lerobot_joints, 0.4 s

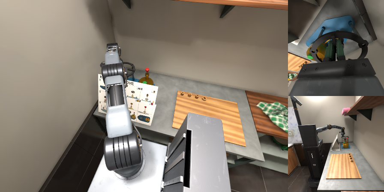R joints 63 69 39 0 72 -120, 348 -568 203, 0 0 -100, 83 -55 0, 8. Torso joints 595. Base. Head -75 52. Camera -40 93 836, 16 -59 -79, -97 -26 0
{"j1.pos": 63.1, "j2.pos": 69.0, "j3.pos": 38.6, "j4.pos": 0.1, "j5.pos": 72.5, "j6.pos": -119.6, "grip.pos": 8, "t1.pos": 595.0, "forward.pos": 0.0, "left.pos": 0.0, "turn_left.pos": 0.0, "pan.pos": -74.9, "tilt.pos": 52.1}

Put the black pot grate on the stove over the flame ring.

{"j1.pos": 63.0, "j2.pos": 69.3, "j3.pos": 39.1, "j4.pos": -0.4, "j5.pos": 71.8, "j6.pos": -119.9, "grip.pos": 0, "t1.pos": 595.1, "forward.pos": -0.2, "left.pos": 0.0, "turn_left.pos": 0.0, "pan.pos": -74.8, "tilt.pos": 52.1}
